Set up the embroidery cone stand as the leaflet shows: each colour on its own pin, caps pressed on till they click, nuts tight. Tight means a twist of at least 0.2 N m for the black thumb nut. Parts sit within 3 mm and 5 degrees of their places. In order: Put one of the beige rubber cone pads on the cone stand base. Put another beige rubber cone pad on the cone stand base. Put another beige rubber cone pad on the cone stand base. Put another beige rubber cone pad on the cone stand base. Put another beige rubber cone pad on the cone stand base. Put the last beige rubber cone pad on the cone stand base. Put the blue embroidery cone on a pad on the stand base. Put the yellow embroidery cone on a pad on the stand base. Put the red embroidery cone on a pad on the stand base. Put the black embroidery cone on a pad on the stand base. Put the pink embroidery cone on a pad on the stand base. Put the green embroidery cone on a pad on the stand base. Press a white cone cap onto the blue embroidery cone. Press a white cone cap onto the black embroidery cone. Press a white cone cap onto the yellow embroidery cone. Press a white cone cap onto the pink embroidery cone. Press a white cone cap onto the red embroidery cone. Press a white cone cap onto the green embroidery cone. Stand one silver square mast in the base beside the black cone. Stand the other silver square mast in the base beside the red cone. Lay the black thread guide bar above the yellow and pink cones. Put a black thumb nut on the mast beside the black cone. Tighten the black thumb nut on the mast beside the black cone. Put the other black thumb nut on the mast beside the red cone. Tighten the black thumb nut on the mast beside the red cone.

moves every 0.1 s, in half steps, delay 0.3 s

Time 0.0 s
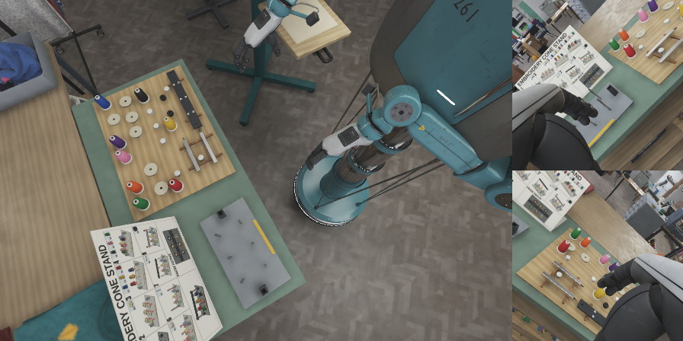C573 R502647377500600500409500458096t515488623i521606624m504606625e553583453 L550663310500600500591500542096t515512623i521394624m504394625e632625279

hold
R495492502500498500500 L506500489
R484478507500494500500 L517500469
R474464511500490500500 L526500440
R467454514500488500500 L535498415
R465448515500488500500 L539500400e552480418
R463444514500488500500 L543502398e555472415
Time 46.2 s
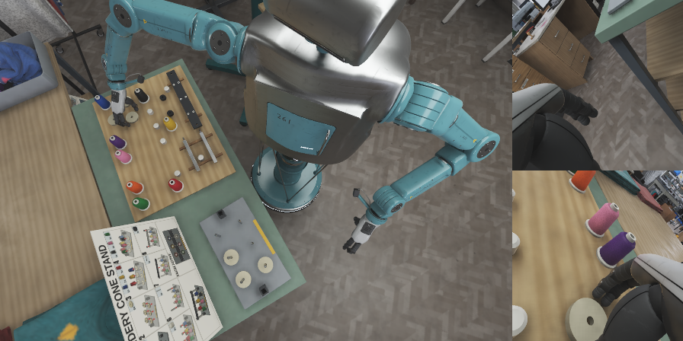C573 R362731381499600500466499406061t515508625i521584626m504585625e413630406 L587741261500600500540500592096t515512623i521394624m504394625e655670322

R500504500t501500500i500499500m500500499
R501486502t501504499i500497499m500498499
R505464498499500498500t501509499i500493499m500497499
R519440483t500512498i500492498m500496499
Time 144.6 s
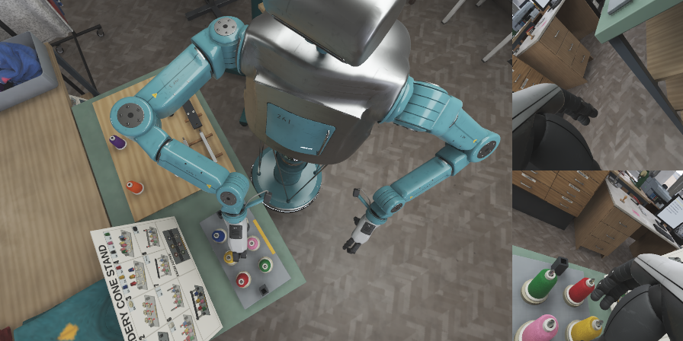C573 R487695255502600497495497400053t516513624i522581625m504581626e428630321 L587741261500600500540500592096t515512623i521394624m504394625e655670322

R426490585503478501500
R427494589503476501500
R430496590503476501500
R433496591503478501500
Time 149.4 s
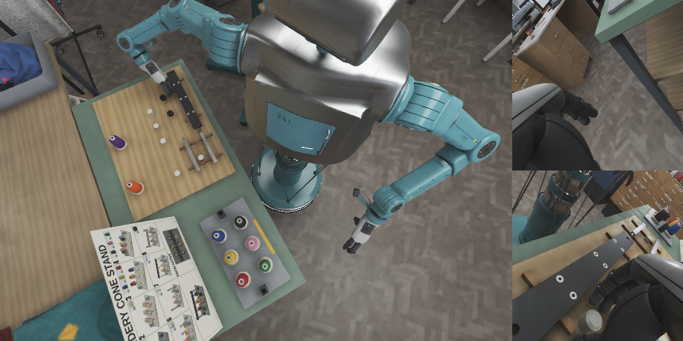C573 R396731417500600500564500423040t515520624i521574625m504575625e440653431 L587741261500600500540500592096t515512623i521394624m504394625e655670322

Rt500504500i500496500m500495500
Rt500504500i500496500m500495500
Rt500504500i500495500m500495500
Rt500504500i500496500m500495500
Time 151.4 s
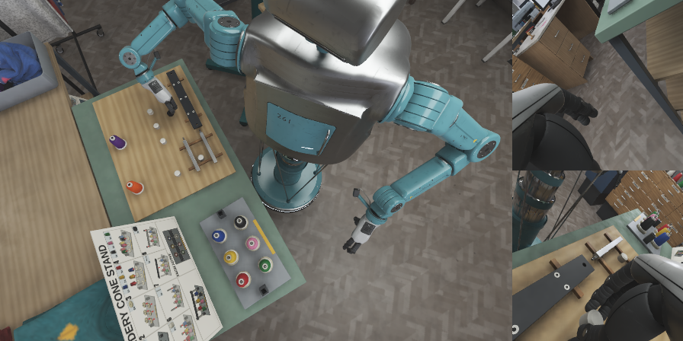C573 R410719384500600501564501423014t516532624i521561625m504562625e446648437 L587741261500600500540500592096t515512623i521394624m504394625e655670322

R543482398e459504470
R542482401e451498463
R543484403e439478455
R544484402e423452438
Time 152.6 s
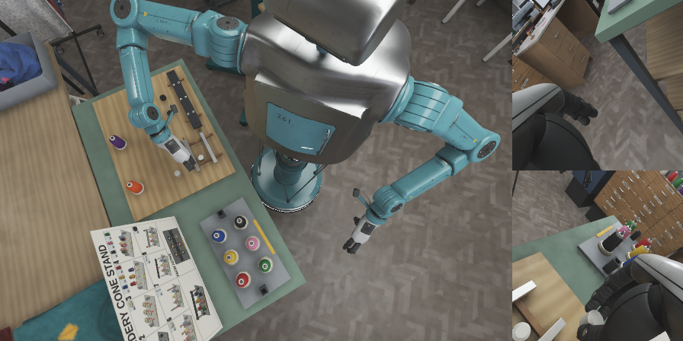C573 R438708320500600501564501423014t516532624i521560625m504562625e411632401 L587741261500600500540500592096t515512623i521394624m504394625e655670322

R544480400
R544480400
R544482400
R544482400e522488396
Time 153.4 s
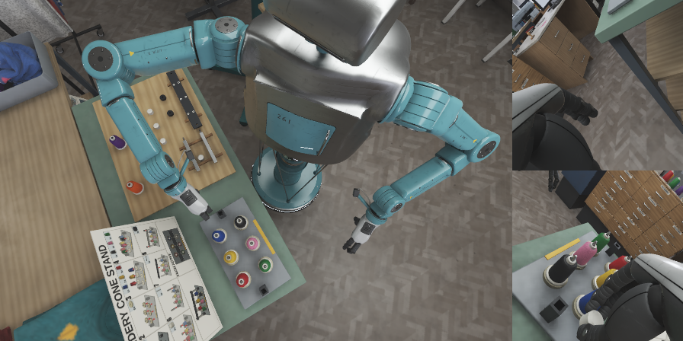C573 R455702280499600501564501424014t516532624i521560625m504562625e409626353 L587741261500600500540500592096t515512623i521394624m504394625e655670322

R513530470e519518468
R501526488e508512488
hold
hold
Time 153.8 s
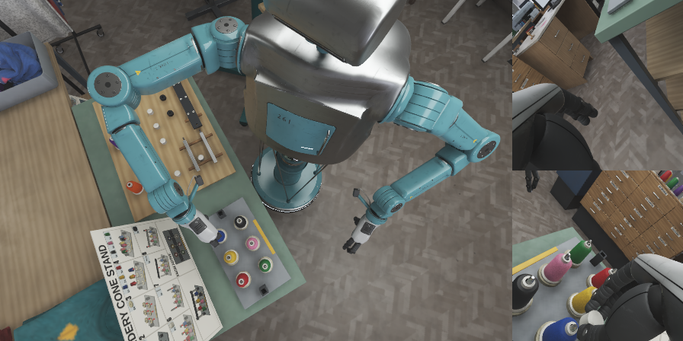C573 R465700259499600501564501424014t516532624i521560625m504562625e417626335 L587741261500600500540500592096t515512623i521394624m504394625e655670322

hold
R499510503
R500520504
R501524502
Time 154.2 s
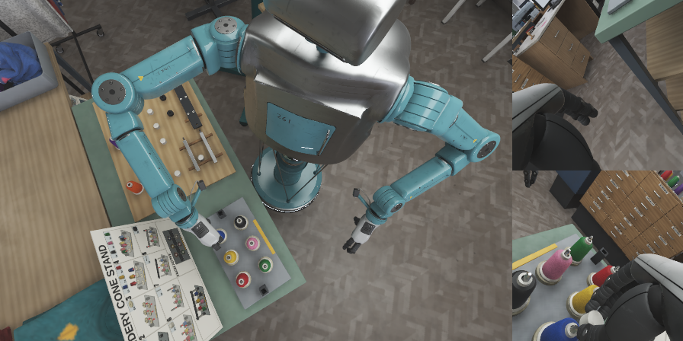C573 R465704258499600500564500423014t516532624i521560625m504562625e418628334 L587741261500600500540500592096t515512623i521394624m504394625e655670322

R502524499
R500526500
R500526500
R499524498
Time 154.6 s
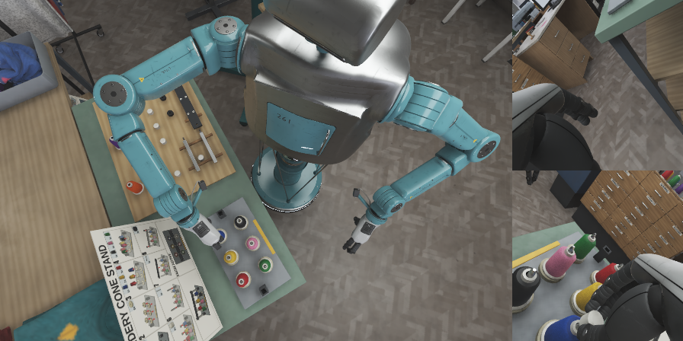C573 R465707258499600500564500423014t516532624i521560625m504562625e418630333 L587741261500600500540500592096t515512623i521394624m504394625e655670322

R499522498
R498520501
R498516501
R498510501
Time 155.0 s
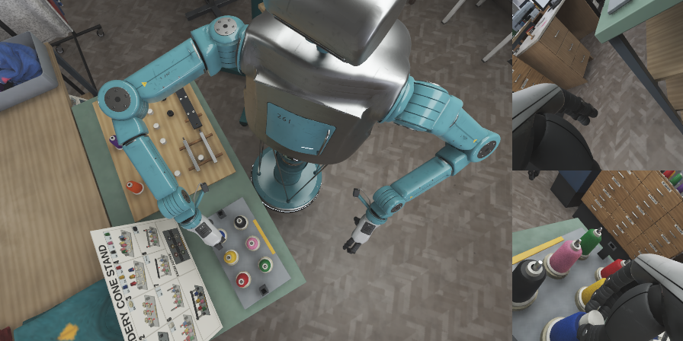C573 R465711258500600500564500423014t516532624i521560625m504562625e419633333 L587741262500600500540500592096t515512623i521394624m504394625e655670322

R498504501
R498502501
R498500501t500520493i500491497
hold
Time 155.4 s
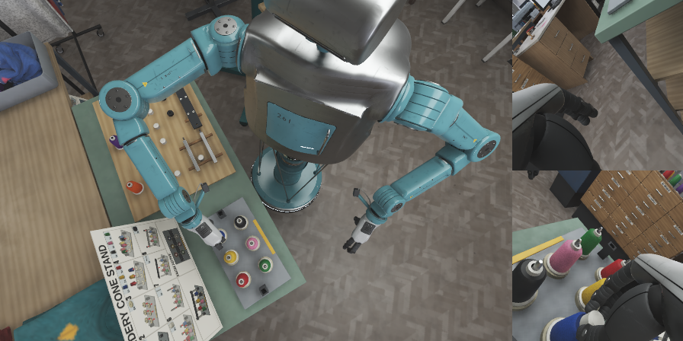C573 R465712258500600499564500423014t516531624i521559624m504561624e419633333 L587741262500600500540500592096t515512623i521394624m504394625e655670322

hold
R498502501500502500500t500510497i499495498m500497498
R498500501500504500500t500499500i499500500m500499500
R497500499500506500500i499501500m500501500
R497500499500506500500t500498500i500501500m500501500
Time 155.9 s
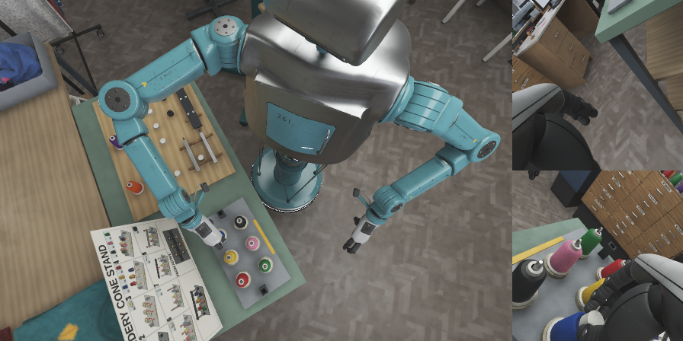C573 R465712258499600500564500423014t516531624i522559625m504561625e418633333 L587741261500600500540500592096t515512623i521394624m504394625e655670322

R498500501500506500500t500498500i500502500m500502500e501488497
R500498500500506500500t500497500i500502500m500502500
R500482500t500492500i500510500m500509500
R497464503t500490500i500515500m500511500
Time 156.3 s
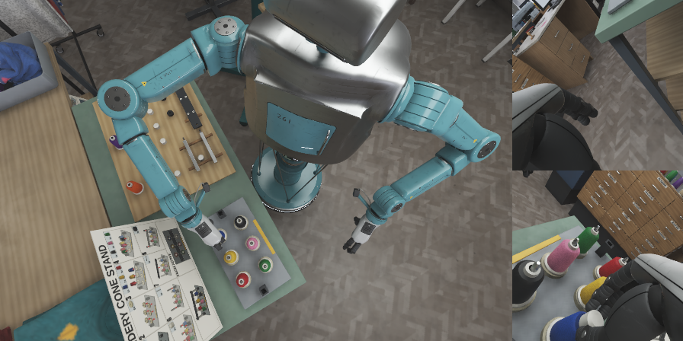C573 R465711258500600500561500421019t516529624i521562625m504563625e418632333 L587741262500600500540500592096t515512623i521394624m504394625e655670322

R488444518t499492500i500511500
R475434537i500505500
R458458560502504499500
R445490579502506499500e464488583
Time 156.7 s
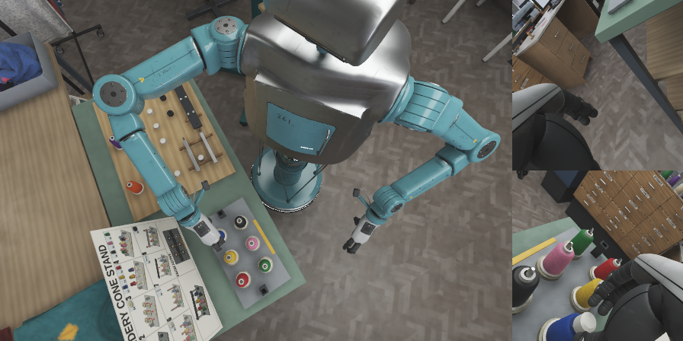C573 R465706259499600500559500420037t516521624i521574625m504573625e418629333 L587741261500600500540500592096t515512623i521394624m504394625e655670322

R439508590502508499500
R440508592500508500500
R441510594500510500500
R439512594500510500500
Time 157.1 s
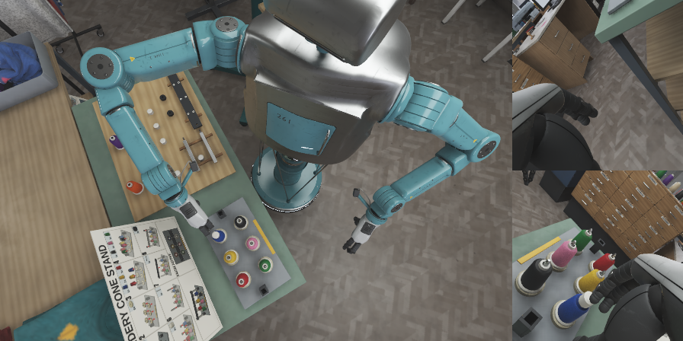C573 R455699272500600500557500418042t515518624i521576625m504575625e411624348 L587741261500600500540500592096t515512623i521394624m504394625e655670322

R437514595502510499500
R438516597502510499500
R438516597502510499500
R440518596502510499500
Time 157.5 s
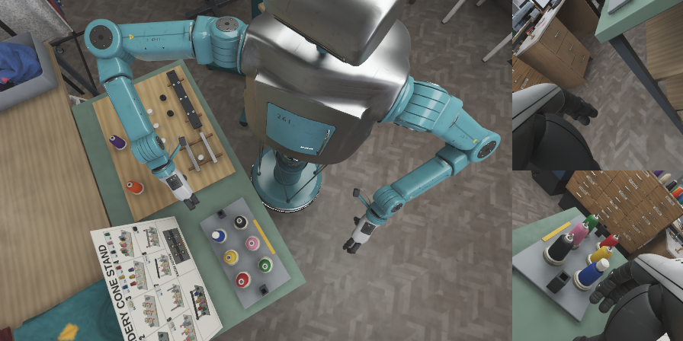C573 R442702292500600499551499414043t515518624i521576625m504575625e406627372 L587741261500600500540500592096t515512623i521394624m504394625e655670322

R440518596503510501500
R440518596501510502500
R440516596500510500500
R440512596502512499500
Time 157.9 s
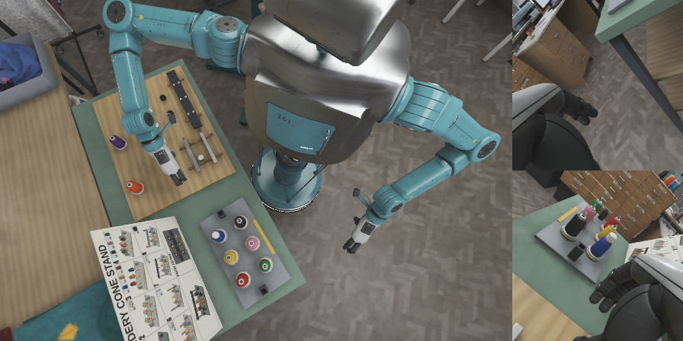C573 R429705313500600499544499410043t515518624i521576625m504575625e410631397 L587741261500600500540500592096t515512623i521394624m504394625e655670322

R439510594502510499500e553514571
R437510595501510502500
R437514595501510502500
R438516597502510499500
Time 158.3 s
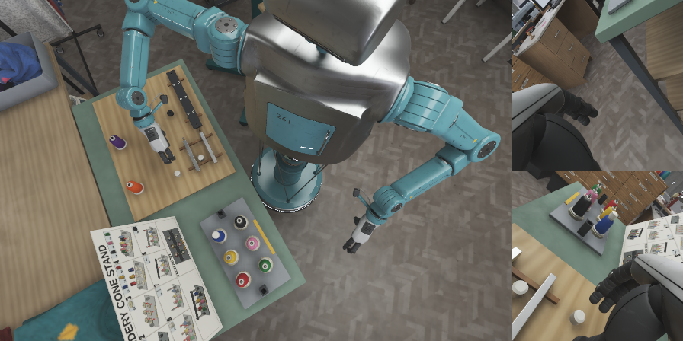C573 R418708331500600499538499407043t515518624i521576625m504575625e420632417 L587741262500600500540500592096t515512623i521394624m504394625e655670322

R436516593502510499500
R433516592500510500500e529520522
R436516593501510502500e525522517
R439514594503512501500
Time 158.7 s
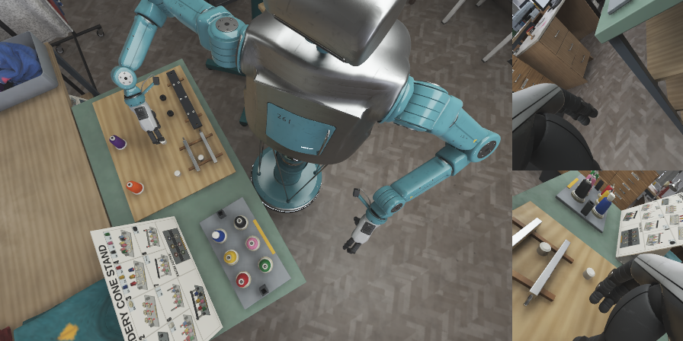C573 R404711354500600499530499405043t515518624i521576625m504575625e431635429 L587741261500600500540500592096t515512623i521394624m504394625e655670322

R439514594503512501500
R440512587500510500500
R452510569500508500500
R465506546
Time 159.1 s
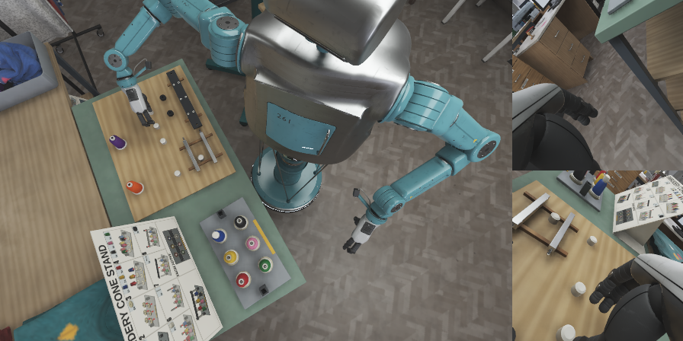C573 R390714374500600500522499402043t515518624i521576625m504575625e436639433 L587741262500600500540500592096t515512623i521394624m504394625e655669322

R484504522503502501500
R494500507
hold
R500500500
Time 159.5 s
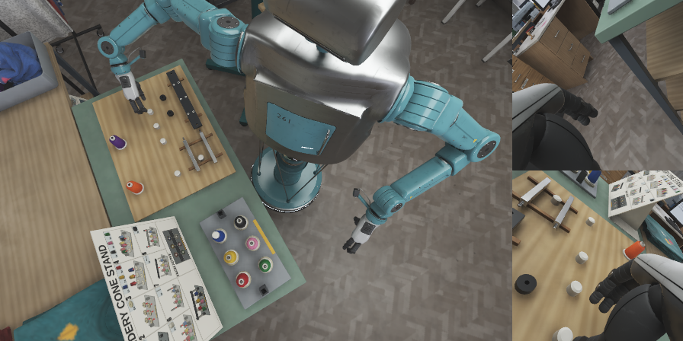C573 R381716387500600499518499402043t515518624i521576625m504575625e435642432 L587741262500600500540500592096t515512623i521394624m504394625e655670322

R500504500
R500516500
R500532500
R503550501
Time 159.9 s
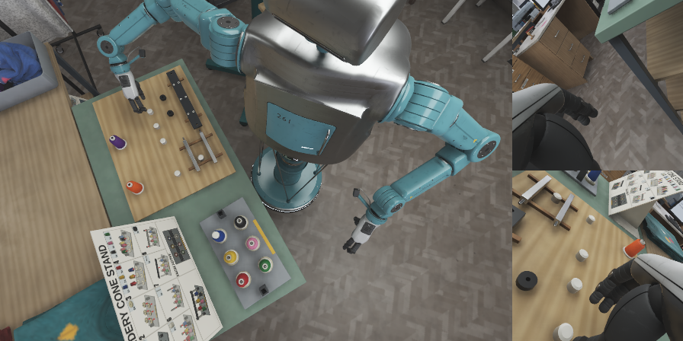C573 R381716388500600500517500402043t515518624i521576625m504575625e435642432 L587741261500600500540500592096t515512623i521394624m504394625e655670322

R503560501
R502554499
R500538500
R500520500
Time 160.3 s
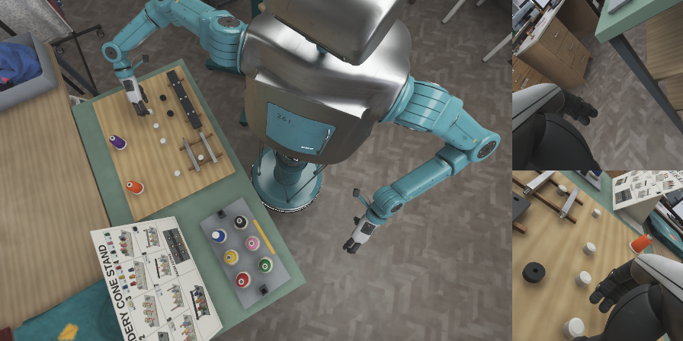C573 R382724388500600500517500402043t515518624i521576625m504575625e434644430 L587741261500600500540500592096t515512623i521394624m504394625e655670322

hold
hold
hold
Rt500505500i500496500m501495500
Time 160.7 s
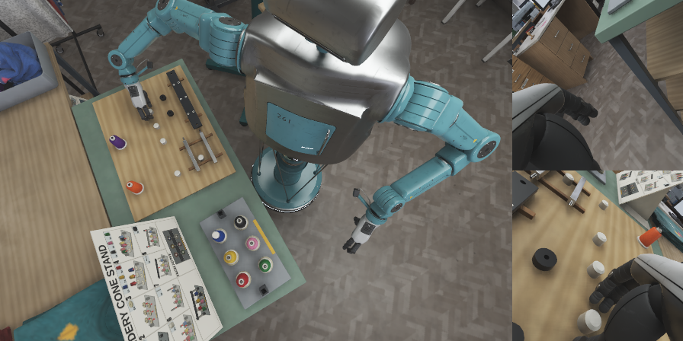C573 R381731388500600500517500401043t515518624i521576625m504575625e433649427 L587741261500600500540500592096t515512623i521394624m504394625e655670322

hold
Rt500505500i500496500m500495500
Rt500504500i500496500m500495500
Rt500504500i500496500m500495500
Ri500496500m500495500
Rt500504500i500496500m500495500
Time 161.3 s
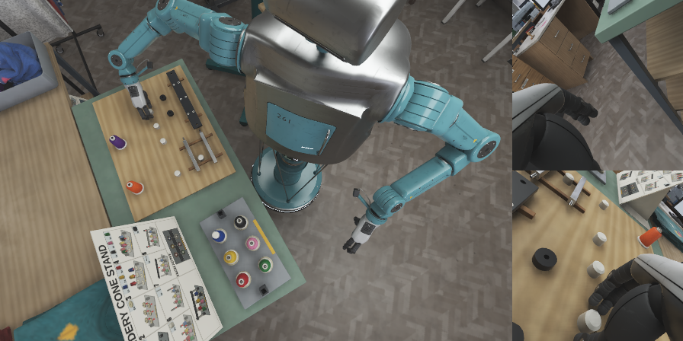C573 R381731388500600500517500402034t515523624i521572625m504571625e433649427 L587741261500600500540500592096t515512623i521394624m504394625e655670322

Rt500504500i500496500m500495500
Rt500504500i500496500m500495500
Rt500504500i500496500m500495500
Rt500499500i500496500m500499500
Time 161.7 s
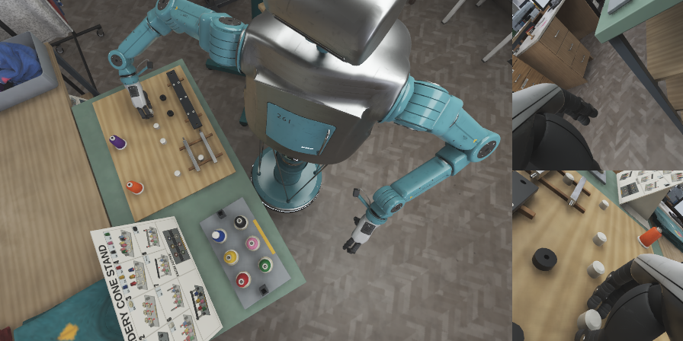C573 R382731388500600500517500402025t515527624i521567625m504565625e433649427 L587741261500600500540500592096t515512623i521394624m504394625e655670322

Ri500496500m500501500
R500490500i500495500
R500472500t500505499i500499499m500498499
R510450489t501513497i500495498m500495498
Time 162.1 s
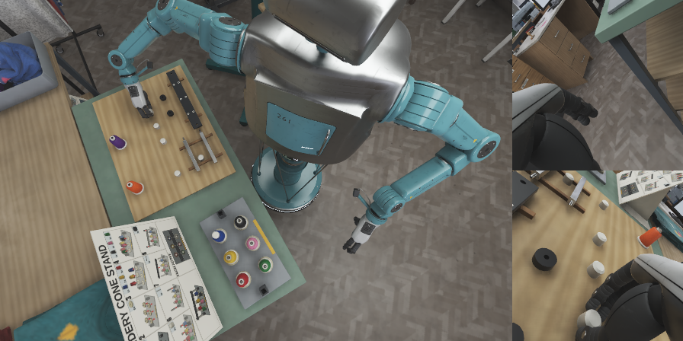C573 R382731388500600500517500402018t515529625i521563625m504561626e433649427 L587741261500600500540500592096t515512623i521394624m504394625e655670322

R528434470t501515496m500495498
R548440446i499493498
R563464429t501514496i499491497m500494498
R571484419t501515496i499490497
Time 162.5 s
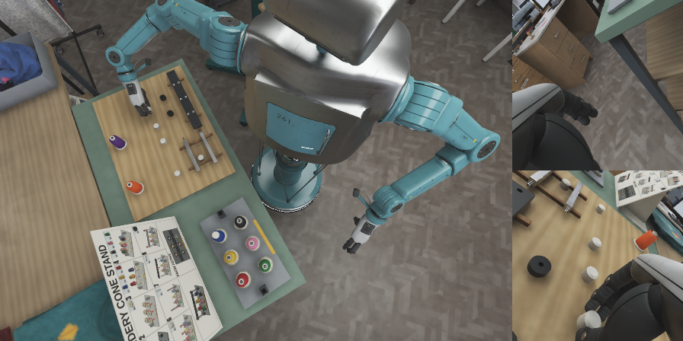C573 R382725387500600500517500402017t515529624i521561625m504561625e434646430 L587741261500600500540500592096t515512623i521394624m504394625e655670322

R574488415t501517495i499488496m501493497
R577488416t502520494i499488496m501493497
R577486416
R576486414499500498500
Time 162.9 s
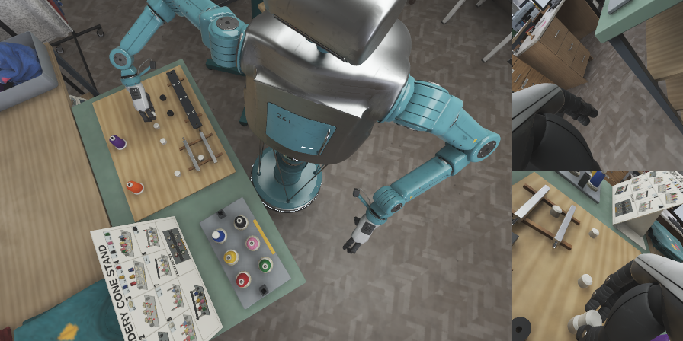C573 R394716373500600500517500401015t515530624i521561625m504560625e439639435 L587741261500600500540500592096t515512623i521394624m504394625e655670322

R576488414e464476472
R576490414e457484462
R575490413e451490452
R575490413e447500444
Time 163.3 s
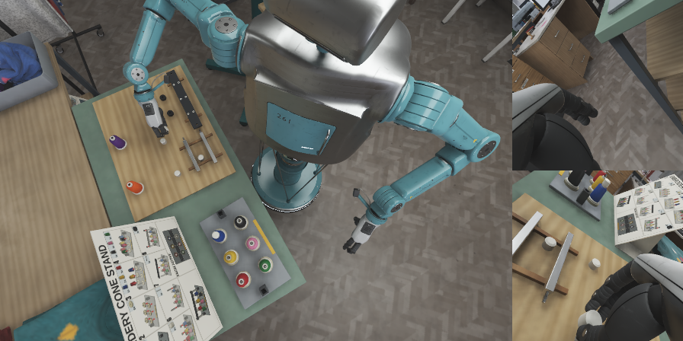C573 R410714355500600500517501401015t516531624i521561625m504560625e435632433 L587741261500600500540500592096t515512623i521394624m504394625e655670322

R574490415e446512436
R572490416e447510423
R572490416e443506405
R574490415
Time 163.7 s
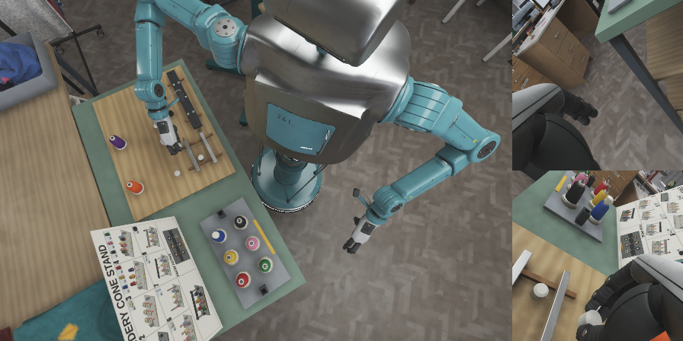C573 R426712337500600501518501402015t516531624i521561625m504560625e425630423 L587741261500600500540500592096t515512623i521394624m504394625e655670322

R575490413t500519493
R575490413
R573490413
R573490413
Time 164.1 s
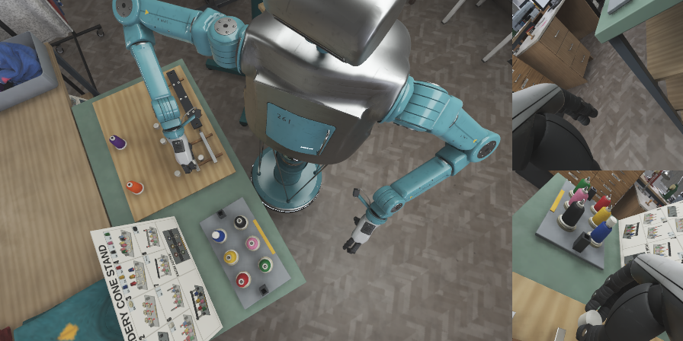C573 R442710319500600500518500402015t516531624i521561625m504560625e413632404 L587741261500600500540500592096t515512623i521394624m504394625e655670322

R573490413
R574490415t501515495i500490496
R575488417t501517495i500489496
R575488417500500500500t501516495i500490496
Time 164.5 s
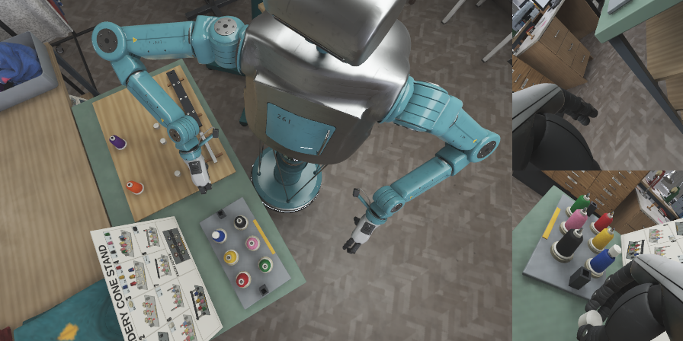C573 R457707300500600500517500402014t515531624i521561625m504561625e406632373 L587741261500600500540500592096t515512623i521394624m504394625e655670322

R575486417t501513497i499493498m500494498
R566488425t501514496
R548494444t501517495i499491497m500493497
R527498466t501518494i500489496m501492497
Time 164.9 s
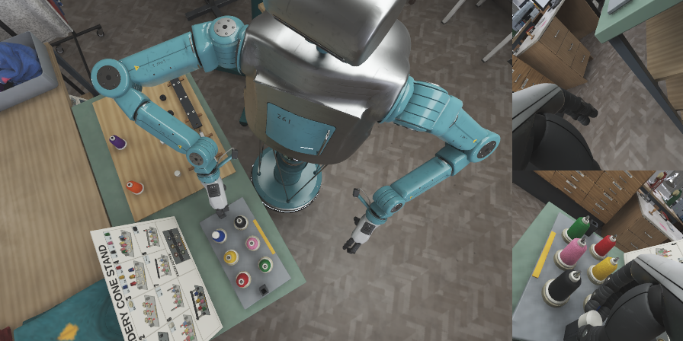C573 R471706284500600501517501401015t515531624i521560625m504561625e412634346 L587741261500600500540500592096t515512623i521394624m504394625e655670322

R511500486t501516495i500490497m501493497
R503500497t501513496i500493497m501494497
hold
hold
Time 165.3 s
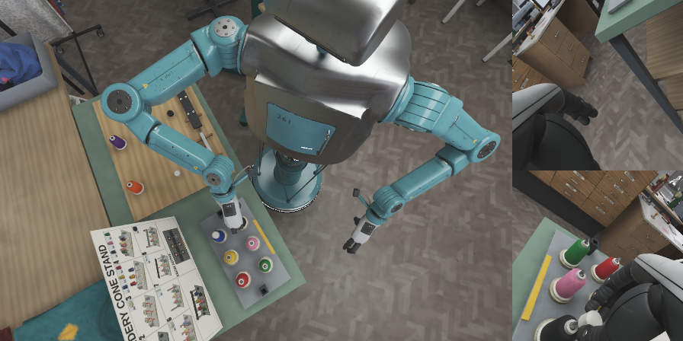C573 R484704270500600501517501401015t515531624i521560625m504561625e419635331 L587741261500600500540500592096t515512623i521394624m504394625e655670322

R500510500i499493498m500494498
R499520498
R499524498e503510497
R500524500e503508497
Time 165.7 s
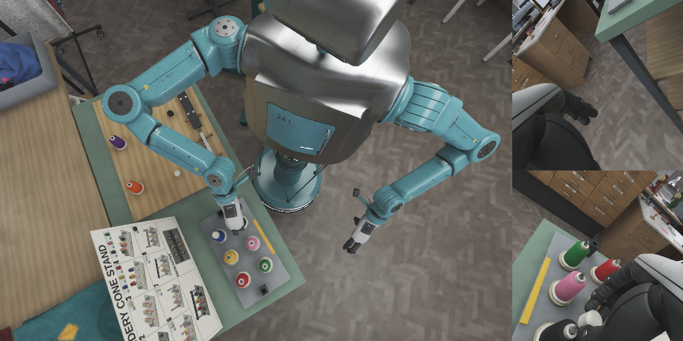C573 R484704269500600501517500401015t515531624i522560624m504561625e420635331 L587741261500600500540500592096t515512623i521394624m504394625e655670322

R500524500
R500524500
R500526500
R499524498
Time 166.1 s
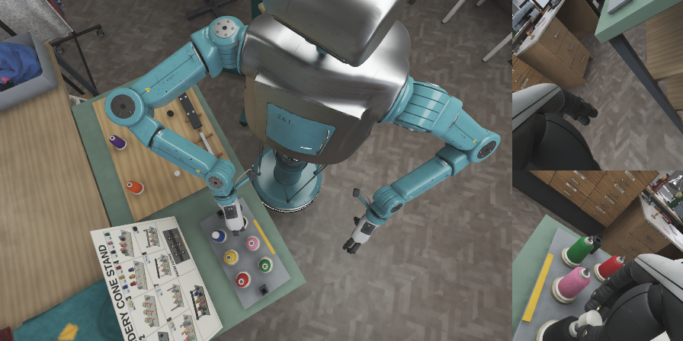C573 R484708269500600501517501401015t515531624i521560625m504561625e420637330 L587741261500600500540500592096t515512623i521394624m504394625e655670322

R497522499t501516495i499492497
Rt501519494i499492497m501494498
R496508500t501521493i499491497
R496502502
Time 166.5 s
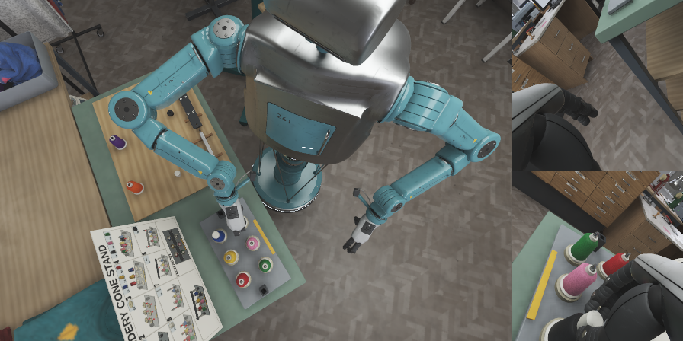C573 R484712269500600500517500402015t516530624i521559624m504559625e421640330 L587741262500600500540500592096t515512623i521394624m504394625e655670322

R496498502
R497498499m500493497
R497498499
hold
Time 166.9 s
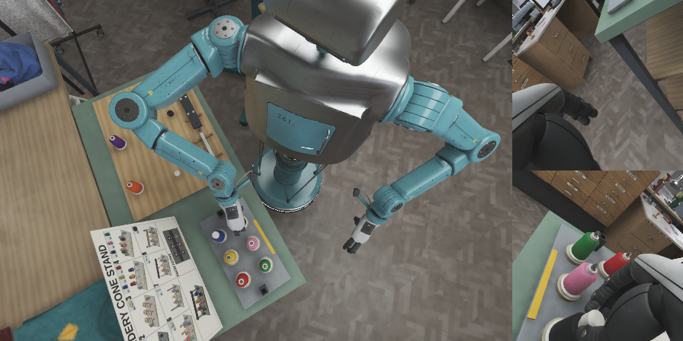C573 R484712269500600500517500402014t516530624i521559624m504560625e421640330 L587741262500600500540500592096t515512623i521394624m504394625e655670322

hold
R497498499500498500500t500510497i500495498m501496498
R497498499500496500500t500499500i500499500m501500500
R497496499500494500500i500501500m500501500
R497496499500494500500t500499500i500502500m500502500
R500498500500494500500t499499500i500502500m499502500
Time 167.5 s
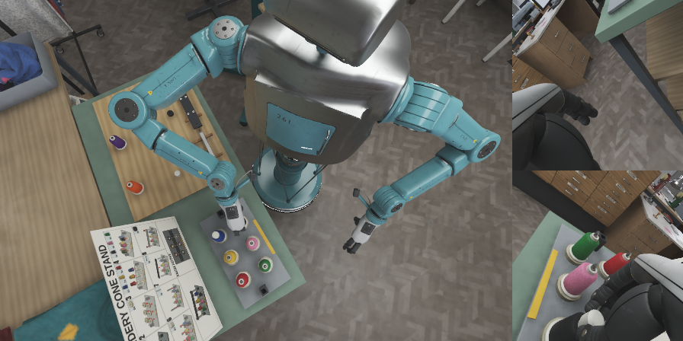C573 R484712269500600500518500402014t516530624i521560625m504560625e421640331 L587741261500600500540500592096t515512623i521394624m504394625e655670322

R500496500t499498500i500502500m500503500
R500482500500498500500t499492500i500509500m500510500
R499464503500498500500t499488500i500512500m500513500
R487444515t499492500m500510500e482456519
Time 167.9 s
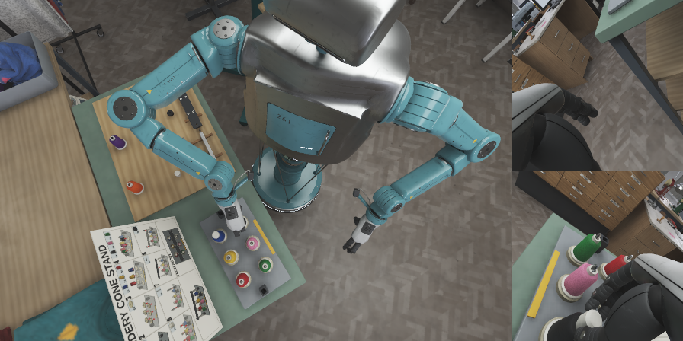C573 R484712269500600500522500402019t517528624i521562625m504562625e420639331 L587741261500600500540500592096t515512623i521394624m504394625e655670322

R472434532
R452458554
R436492569i500501500
R425510579t500501500
